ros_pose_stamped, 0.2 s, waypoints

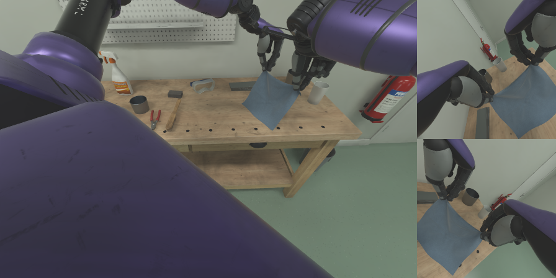R 902 234 218, 12 -2 -99, 98 -14 12, 0, tips 28 78 216, 41 100 217, 10 94 219, -17 75 98, -39 73 89. L 982 440 224, 12 -6 -99, -88 45 -13, 0, tips 27 -72 218, 42 -90 220, 10 -89 219, -18 -75 98, -39 -74 89. Camera 117 56 589, 50 48 -72, 68 -73 -1
right_pose: {position: {x: 0.9019, y: 0.2337, z: 0.2177}, orientation: {x: 0.753, y: 0.655, z: 0.038, w: 0.048}}
right_gripper: {position: 0.0000}
right_thumb: {thumb_x: 0.0285, thumb_y: 0.0779, thumb_z: 0.2162}
right_index: {index_x: 0.0408, index_y: 0.1005, index_z: 0.2173}
right_middle: {middle_x: 0.0104, middle_y: 0.0943, middle_z: 0.2189}
right_ring: {ring_x: -0.0173, ring_y: 0.0748, ring_z: 0.0979}
right_little: {little_x: -0.0385, little_y: 0.0728, little_z: 0.0887}
left_pose: {position: {x: 0.9817, y: 0.4397, z: 0.2237}, orientation: {x: -0.519, y: 0.852, z: -0.057, w: 0.033}}
left_gripper: {position: 0.0000}
left_thumb: {thumb_x: 0.0269, thumb_y: -0.0721, thumb_z: 0.2183}
left_index: {index_x: 0.0425, index_y: -0.0898, index_z: 0.2196}
left_middle: {middle_x: 0.0102, middle_y: -0.0892, middle_z: 0.2194}
left_ring: {ring_x: -0.0179, ring_y: -0.0749, ring_z: 0.0978}
left_little: {little_x: -0.0387, little_y: -0.0737, little_z: 0.0886}

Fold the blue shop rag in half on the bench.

right_pose: {position: {x: 0.9192, y: 0.2281, z: 0.2558}, orientation: {x: 0.740, y: 0.667, z: 0.056, w: 0.064}}
right_thumb: {thumb_x: 0.0289, thumb_y: 0.0976, thumb_z: 0.2085}
right_index: {index_x: 0.0391, index_y: 0.0954, index_z: 0.2156}
right_middle: {middle_x: 0.0101, middle_y: 0.0820, middle_z: 0.2139}
right_ring: {ring_x: -0.0175, ring_y: 0.0752, ring_z: 0.0976}
right_little: {little_x: -0.0373, little_y: 0.0724, little_z: 0.0889}
left_pose: {position: {x: 0.9912, y: 0.4385, z: 0.2623}, orientation: {x: -0.533, y: 0.842, z: -0.076, w: 0.046}}
left_thumb: {thumb_x: 0.0287, thumb_y: -0.0999, thumb_z: 0.2079}
left_index: {index_x: 0.0386, index_y: -0.0773, index_z: 0.2147}
left_middle: {middle_x: 0.0094, middle_y: -0.0763, middle_z: 0.2127}
left_ring: {ring_x: -0.0182, ring_y: -0.0753, ring_z: 0.0974}
left_little: {little_x: -0.0379, little_y: -0.0736, little_z: 0.0885}
